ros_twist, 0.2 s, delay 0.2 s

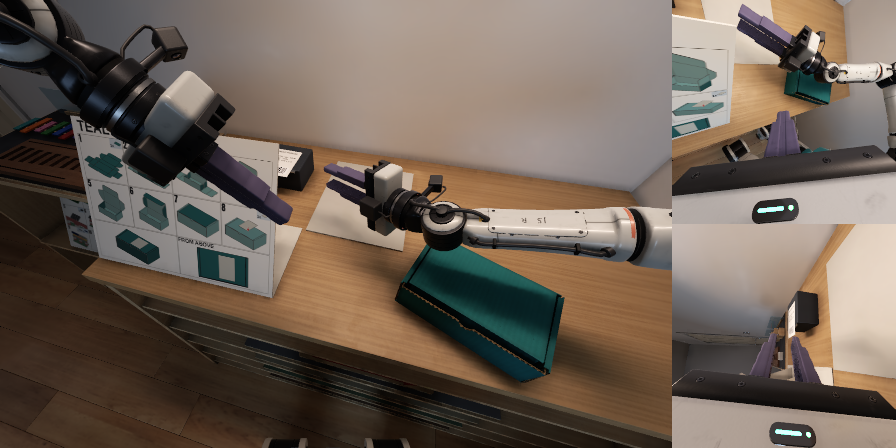R 595 8 143, 72 67 -19, -15 -12 -98, 28. L 388 75 248, 0 -63 -78, -23 -76 61, 0. Base. Head 0 49. Camera 148 0 496, 66 0 -75, 0 -100 0

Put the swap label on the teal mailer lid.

right_twist: {linear: {x: 0.076, y: 0.159, z: -0.073}, angular: {x: -0.01, y: -0.01, z: -0.01}}
right_gripper: {position: 0.028}
left_twist: {linear: {x: 0.000, y: 0.000, z: 0.000}, angular: {x: 0.00, y: 0.00, z: 0.00}}
left_gripper: {position: 0.000}
cmd_vel: {linear: {x: 0.000, y: 0.000}, angular: {z: 0.00}}
head: {pan: 0.00, tilt: 0.00}
